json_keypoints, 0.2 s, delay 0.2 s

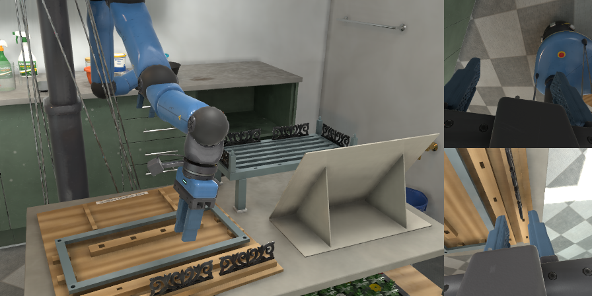R 50 -848 1013, -22 -2 -97, 8 -100 0, 28. L 268 409 892, -20 15 -97, 34 -92 -21, 94. Base. Camera -185 -1562 1492, 37 85 -37, 92 -39 2
{"right": {"points": [76.8, -845.5, 1129.8, 47.9, -824.0, 1012.9, 51.8, -871.5, 1012.9]}, "left": {"points": [292.2, 391.1, 1008.4, 286.8, 356.2, 880.3, 248.4, 460.9, 904.2]}, "base": [0.0, 0.0, 0.000]}

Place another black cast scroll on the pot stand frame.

{"right": {"points": [76.7, -845.7, 1087.3, 48.0, -824.1, 970.3, 51.8, -871.6, 970.3]}, "left": {"points": [292.3, 391.0, 966.0, 286.8, 356.1, 837.9, 248.5, 460.8, 861.8]}, "base": [-0.1, -0.1, 0.000]}
